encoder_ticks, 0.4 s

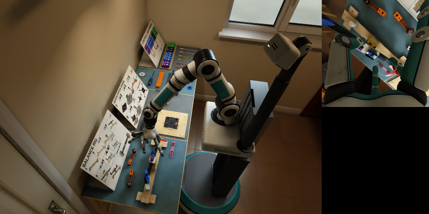R joints -18 24 123 36 33 93, 475 217 204, 0 33 -94, -27 -91 -32, 82, tips 0 -49 147, 113 -36 129, 29 39 146, -29 40 147, -113 -37 129. Torso joints 780. Base. Camera 279 887 1378, 12 -64 -76, -98 -19 1
1847,2316,3442,2456,2424,3109,82,0,-49,147,113,-36,129,29,39,146,-29,40,147,-113,-37,129,780,0,0,2048

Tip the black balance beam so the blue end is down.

1752,2322,3379,2425,2440,3237,82,0,-49,147,113,-36,129,28,39,146,-29,39,147,-113,-37,130,780,0,0,2048
